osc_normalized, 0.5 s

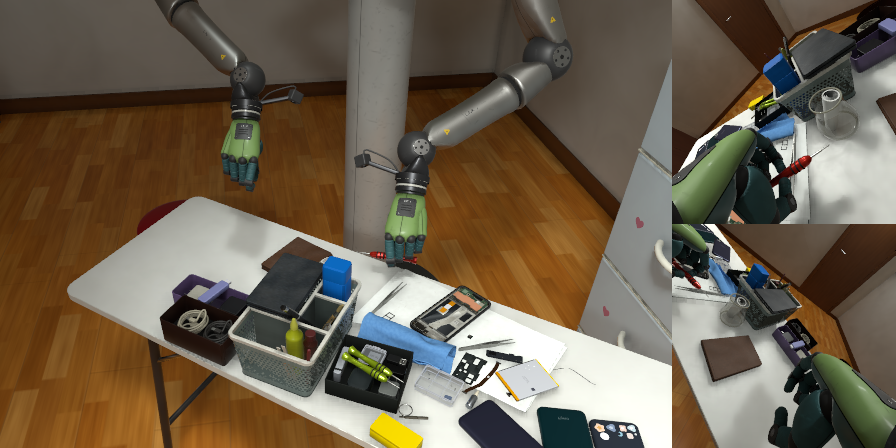R 394 -131 125, 5 1 -100, 93 35 5, 10, tips 18 29 106, 18 65 107, 7 43 74, -10 40 66, -22 39 59. L 433 200 58, 6 1 -100, -98 -19 -7, 0, tips 18 -35 106, 19 -56 107, 6 -45 63, -10 -43 56, -22 -41 51. Camera 1317 447 811, -75 -31 -59, -39 92 1

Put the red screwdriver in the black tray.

[0.000, 0.000, 0.000, 0.000, 0.000, 0.000, 0.79, 0.000, 0.000, 0.000, 0.000, 0.000, 0.000, 0.000, 0.000, 0.000, 0.000, 0.000, 0.000, 0.000, 0.000, 0.000, 0.457, 0.392, 0.117, 0.000, -0.031, -0.276, 0.99, 0.000, 0.000, 0.000, 0.000, 0.000, 0.000, 0.000, 0.000, 0.000, 0.000, 0.000, 0.000, 0.000, 0.000, 0.000]
